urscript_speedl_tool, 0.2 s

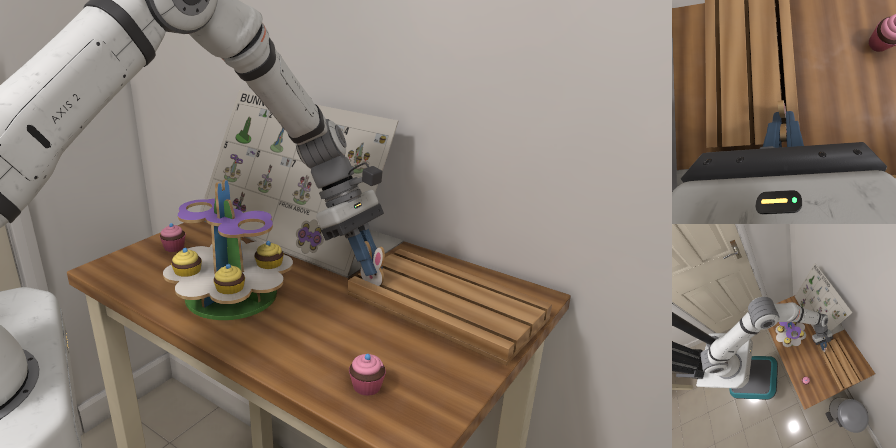R 61 494 886, 39 86 -32, -65 0 -76, 6. Base. Camera 553, 0 42 91, 100 0 0

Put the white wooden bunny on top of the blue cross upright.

speedl(in_tool([0.001, 0.000, -0.002, 0.00, 0.00, 0.00]), a=5)
rq_move(255)
set_base([0.000, 0.000, 0.00])
